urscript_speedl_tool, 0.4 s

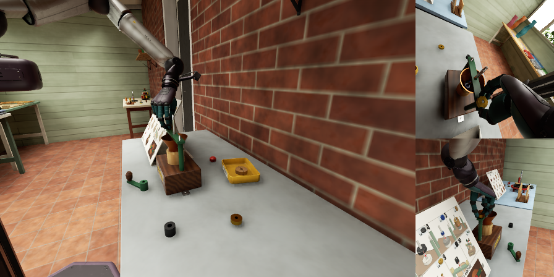R -145 159 670, 1 100 0, -26 0 -97, 21, tips 11 27 124, 24 63 125, 7 64 125, -9 41 58, -21 40 53. Base. Camera 348, 0 31 95, 100 2 0

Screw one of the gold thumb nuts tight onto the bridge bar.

speedl(in_tool([0.000, 0.002, -0.004, 0.00, 0.00, 0.00]), a=5)
rq_move(186)
set_thumb([-0.018, -0.057, 0.013])
set_index([0.004, 0.027, 0.005])
set_middle([0.002, 0.027, 0.007])
set_ring([0.000, 0.000, 0.000])
set_little([-0.002, 0.002, 0.000])
set_base([0.000, 0.000, 0.000])
